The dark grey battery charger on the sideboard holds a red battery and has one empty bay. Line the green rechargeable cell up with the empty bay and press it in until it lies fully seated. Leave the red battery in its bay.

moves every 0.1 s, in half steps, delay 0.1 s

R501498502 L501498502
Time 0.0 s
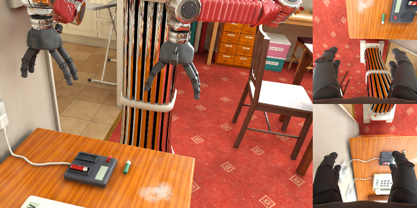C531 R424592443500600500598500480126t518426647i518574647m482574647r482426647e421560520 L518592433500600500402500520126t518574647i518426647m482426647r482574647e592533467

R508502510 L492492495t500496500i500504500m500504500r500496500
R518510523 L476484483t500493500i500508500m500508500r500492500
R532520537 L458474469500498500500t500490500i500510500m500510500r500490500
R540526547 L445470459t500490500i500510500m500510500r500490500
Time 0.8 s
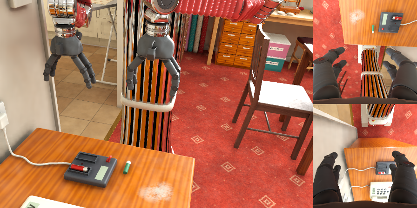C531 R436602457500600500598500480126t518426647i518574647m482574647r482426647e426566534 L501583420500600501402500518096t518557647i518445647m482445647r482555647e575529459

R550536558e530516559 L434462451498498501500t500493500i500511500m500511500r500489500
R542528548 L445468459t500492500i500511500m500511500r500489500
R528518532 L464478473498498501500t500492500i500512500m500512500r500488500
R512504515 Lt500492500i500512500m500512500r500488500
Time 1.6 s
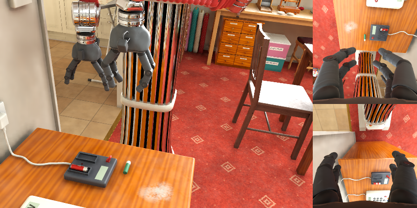C531 R447610469500600500598500480126t518426647i518574647m482574647r482426647e432570547 L487576409500600500401500516050t518538647i518472647m482472647r482528647e556521453

Lt500489500
R501494502 Lt500496499i500508498m500508498r500492498
Lt500487496i500522493m500522493r500478493
Lt500497500i500499500m500499500r500501500
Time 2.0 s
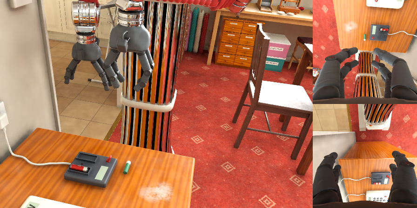C531 R447609469500600500598500480126t518426647i518574647m482574647r482426647e432570547 L487576409500600500401500516034t518528646i518478646m482478646r482522646e556521453

Lt500492499i500505499m500505499r500495499
Lt500503502i500489503m500489503r500511503
L500498500
R501502502e491504499 L500504500
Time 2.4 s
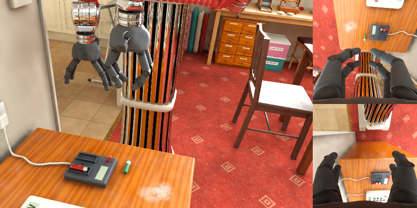C531 R447609469500600500598500480126t518426647i518574647m482574647r482426647e432570547 L487576409500600500401500516026t518522646i518480645m482480645r482520645e556521453

R499512503e480512497 L501512502e502506495
R498524501e475524497 L501522502e506512493
R500534500e476534494 L500532500e505522492
R500540500e479538495 L500540500e502530495
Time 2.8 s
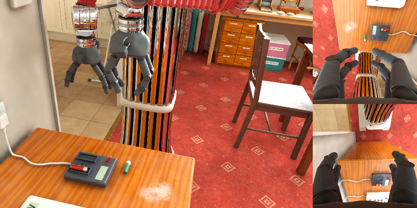C531 R447614469500600500598500480126t518426647i518574647m482574647r482426647e428572547 L487580409500600500401500516033t518525647i518476646m482476646r482524646e557523452

R499550503e478538498 L501550502e502534495
R501548502e480538499 L501546502e503534497
R501542502e484540498 L501542502e501536497
R500538500e486540497 L501538502e501536497
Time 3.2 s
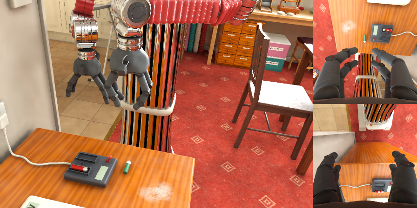C531 R447624469500600500598500480126t518426647i518574647m482574647r482426647e424580546 L487591409500600500401500516033t518525647i518476646m482476646r482524646e557529451

R501538502e488540496 L501540502e501536497
R501538502e489540498 L501538502e500536496
R501538502e489540498 L501538502e501536497
R500536500e490538495 L501536502e501536497
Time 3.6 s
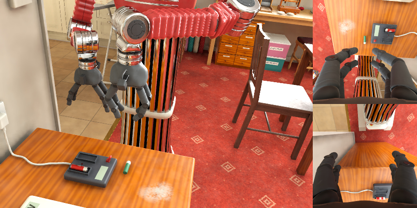C531 R447633469500600500598500480126t518426647i518574647m482574647r482426647e422588546 L487600409500600500401500516033t518525647i518476646m482476646r482524646e558537451

R501538502e490540495 L501536502e500536496
R501538502e490540495 L500536500e500536496
R501542502e489540498 L501542502e500540496
R498538501e488540496 L501540502e501540497
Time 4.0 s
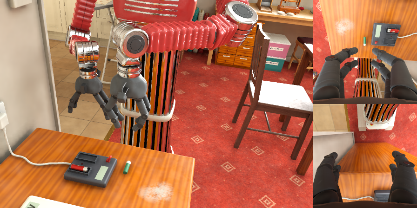C531 R447642469500600500598500480126t518426647i518574647m482574647r482426647e419597545 L487609409500600500401500516033t518525647i518476646m482476646r482524646e558545450

R498538501e490540495 L501538502e500538496
R501538502e490540495 L501538502e500538496
R501540502e490540495 L501538502e500538496
R500538500e488538496 L500536500500500500500e500536496
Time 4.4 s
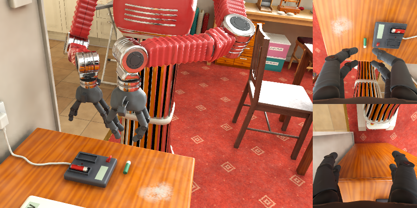C531 R447651469500600500598500480126t518426647i518574647m482574647r482426647e417605544 L487618409500600500401500516033t518525647i518476646m482476646r482524646e559553449

R501538502e488538496 L500538500e500536496
R501540502e485538495 L501540502e500538496
R501536502e485538495 L501536502e502538495
R500534500e484538493 L501534502e504536494
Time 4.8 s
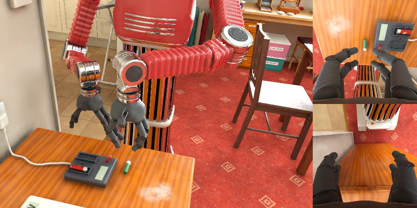C531 R447660469500600500598500480126t518426647i518574647m482574647r482426647e414613543 L487626409500600500401500516033t518525647i518476646m482476646r482524646e559561448

R500528500e484538491 L498530501e503534492
R500520500e483530489 L498520501e503524492
R500508500e484512491 L501508502e502510495
Re487498494
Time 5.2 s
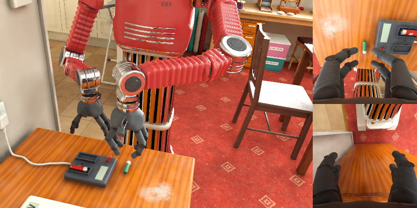C531 R447666469500600500598500480126t518426647i518574647m482574647r482426647e411620542 L487633409500600500401500516033t518525647i518476646m482476646r482524646e560568447

R501498502
hold
hold
hold
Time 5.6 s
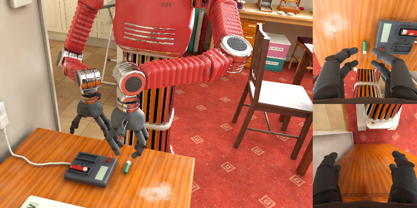C531 R447666469500600500598500480126t518426647i518574647m482574647r482426647e409620541 L487633409500600500401500516033t518525647i518476646m482476646r482524646e560568447

L501512502
L500524500
L500520500
L500508500
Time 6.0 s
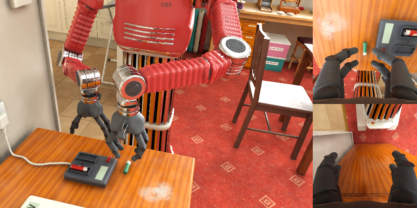C531 R447666469500600500598500480126t518426647i518574647m482574647r482426647e410620541 L487636409500600500401500516033t518525647i518476646m482476646r482524646e559569447

L501500502
hold
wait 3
L501494502
L501494504
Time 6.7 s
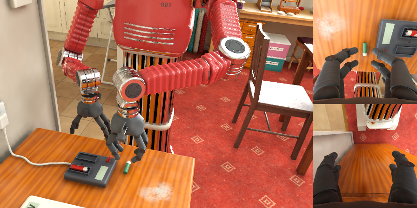C531 R447666469500600500598500480126t518426647i518574647m482574647r482426647e410620541 L487637409500600500401500516033t518525647i518476646m482476646r482524646e559569447

hold
L501496502
hold
hold
L501518502t500496500i500503500m500503500r500497500
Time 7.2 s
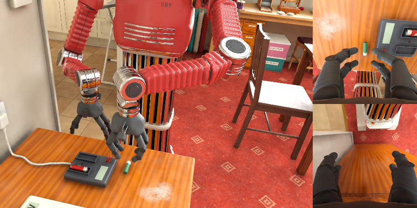C531 R447666469500600500598500480126t518426647i518574647m482574647r482426647e410620541 L487636409500600500401500516033t518525647i518476646m482476646r482524646e559569447

L501538504t500496499i500505499m500505499r500495499
L504548505t500486495i500519494m500519494r500481494
L501542504t500499500i500501500m500501500r500499500
L501534504t500495499i500507498m500507498r500493498
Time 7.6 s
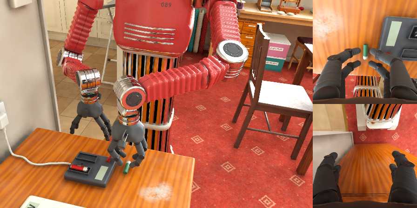C531 R447666469500600500598500480126t518426647i518574647m482574647r482426647e410620541 L488644410500600500401500516013t518515644i518486644m482486644r482514644e559572448

L501522502t500506502i500492503m500492503r500508503
L503510501i500495502m500495502r500505502
hold
Lt500501501
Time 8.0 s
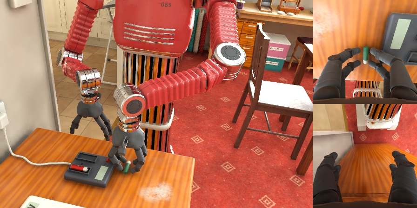C531 R447666469500600500598500480126t518426647i518574647m482574647r482426647e410620541 L488649410500600500401500516023t518520646i518481646m482481646r482518646e558575449

Lr500503501
Lr500503501
Lr500504501
hold
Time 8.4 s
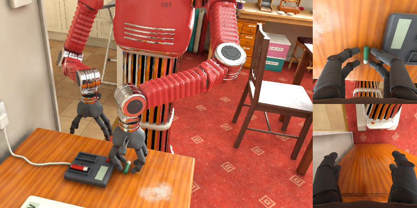C531 R447666469500600500598500480126t518426647i518574647m482574647r482426647e410620541 L488649410500600500401500516024t518520647i518480646m482480646r482519646e558575449

hold
Lr500503501
L500498500t500496500i500503500m500503500r500497500
L499502498t500495500i500505500m500505500r500495500
Lt500495500r500495500
Lt500495500i500505500m500505500r500495500
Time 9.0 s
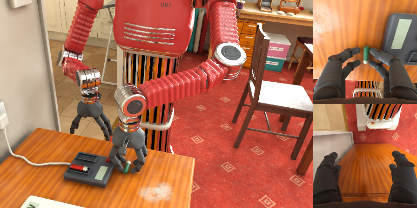C531 R447666469500600500598500480126t518426647i518574647m482574647r482426647e410620541 L488649410500600500401500516019t518517647i518482646m482482646r482517647e558575449

Lt500495500i500505500m500505500r500495500
Lt500495500i500505500m500505500r500495500
Lt500499500i500502500m500505500r500495500
Lt500496498i500505498m500504498r500495498
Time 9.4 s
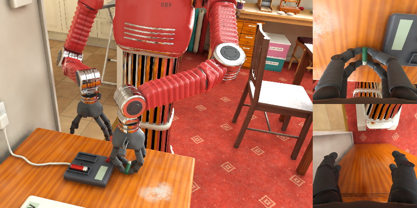C531 R447666469500600500598500480126t518426647i518574647m482574647r482426647e410620541 L488650409500600500401500516009t518512647i518487647m482487647r482513647e558575450

L500488500t500492496i500511495m500511495r500489495
L500474500t500488494i500517492m500516492r500484492
L500456500m500516492r500484492
L501446502
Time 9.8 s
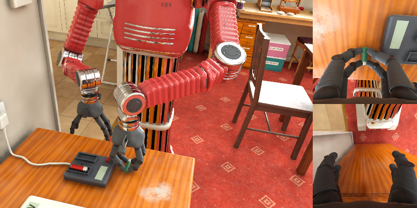C531 R447666469500600500598500480126t518426647i518574647m482574647r482426647e410620541 L488647409500600500401500516007t518511646i518488646m482488646r482511646e558574449

L494440502500508500500m500516493r500485493
L483446505500524500500
L467458504500544500500
L454474507500562500500
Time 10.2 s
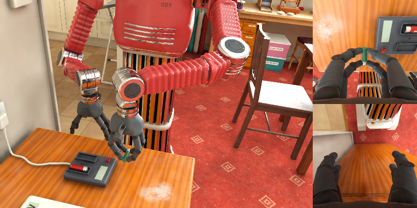C531 R447666469500600500598500480126t518426647i518574647m482574647r482426647e410620541 L485636410500600500404500527007t518511646i518488646m482488646r482511646e559569447

L447488508500570500500
L445496508500572500500
L445498507500572500500
L443498507500574500500
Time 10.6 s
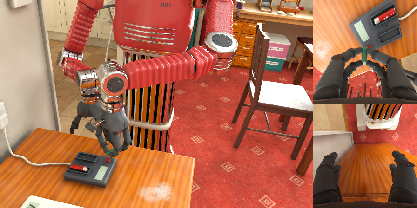C531 R447666469500600500598500480126t518426647i518574647m482574647r482426647e410620541 L473635411500600500433500574007t518511646i518488646m482488646r482511646e546565447

L443498507500574500500
L445496507500572500500
L447496508501572502500
L454498507499572503500
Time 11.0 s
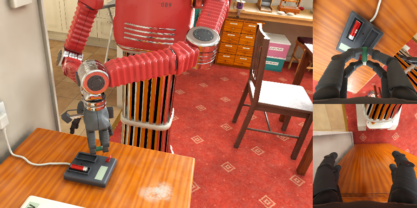C531 R447666469500600500598500480126t518426647i518574647m482574647r482426647e410620541 L463635412501600501473500596007t518511646i518488646m482488646r482511646e536564449

L464498506498566501500
L475496503500554500500
L486496503500536500500
L494496502
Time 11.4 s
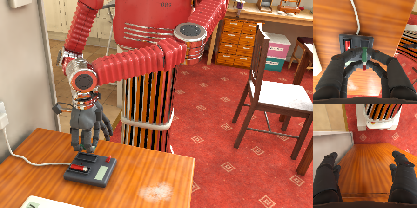C531 R447666469500600500598500480126t518426647i518574647m482574647r482426647e410620541 L456635413500600501518499598007t518511646i518488646m482488646r482511646e527562452

hold
hold
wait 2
L500510500
L499522498500498500500
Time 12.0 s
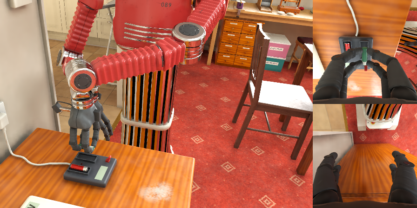C531 R447666469500600500598500480126t518426647i518574647m482574647r482426647e410620541 L455635413500600500520500598007t518511646i518488646m482488646r482511646e527562452

L497528499500496500500
L497524499
L500518500
L500510500
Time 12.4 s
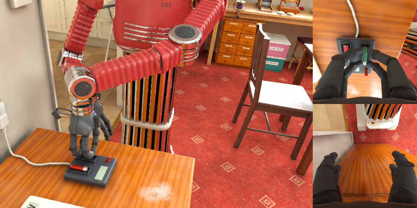C531 R447666469500600500598500480126t518426647i518574647m482574647r482426647e410620541 L455641413500600500518500598007t518511646i518488646m482488646r482511646e524564454

L501504502
hold
hold
hold
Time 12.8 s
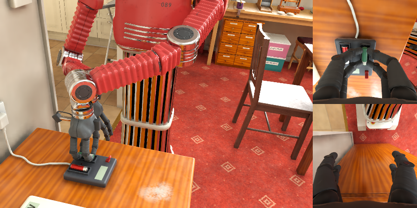C531 R447666469500600500598500480126t518426647i518574647m482574647r482426647e410620541 L455643412500600500518500598007t518511646i518488646m482488646r482511646e523565454

L501498502t500492497i500512495m500512495r500489495
L500500500t500497499i500504498m500504498r500496498
Lt500501500i500499500m500499500r500501500
hold
L501500502t500501500m500499500
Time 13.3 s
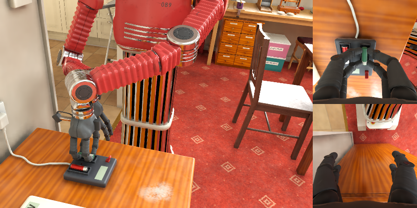C531 R447666469500600500598500480126t518426647i518574647m482574647r482426647e410620541 L455643412500600500518500598009t518512646i518487646m482487646r482512646e523565454

L501498502t500501500i500499500m500499500r500501500
L501488502t500502500i500498500m500499500
L501478502m500499500
L501478502r500501500
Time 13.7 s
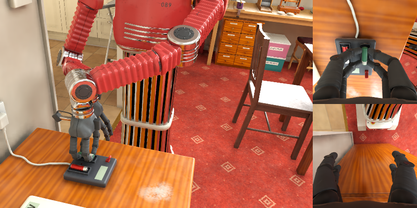C531 R447666469500600500598500480126t518426647i518574647m482574647r482426647e410620541 L455642412500600500518500598012t518513646i518485646m482486646r482513646e524565454

Li500501500r500501500
Lt500501500i500500501
Lr500501500
Lt500499500i500501500m500501500r500499500
Lt500496500i500505499m500504500r500495500
Li500506499
